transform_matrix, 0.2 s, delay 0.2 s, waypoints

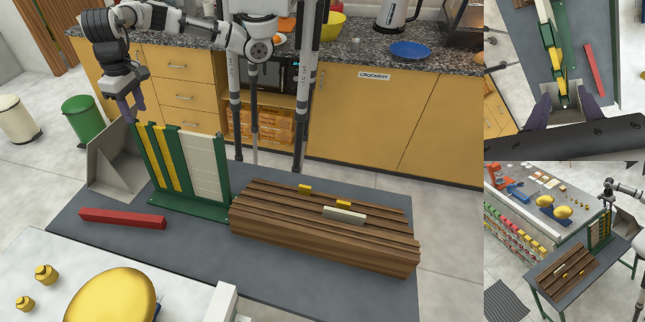R 714 -195 353, 0 1 -100, 100 0 0, 46. Base. Camera 1222 302 803, -65 -27 -71, -32 95 -6
matrix: -0.001 1.000 -0.002 0.714 1.000 0.001 0.013 -0.195 0.013 -0.002 -1.000 0.353; gripper: 0.046
base: 0.000 0.000 0.000

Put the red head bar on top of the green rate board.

matrix: -0.027 1.000 -0.005 0.745 0.994 0.028 0.108 -0.202 0.108 -0.002 -0.994 0.362
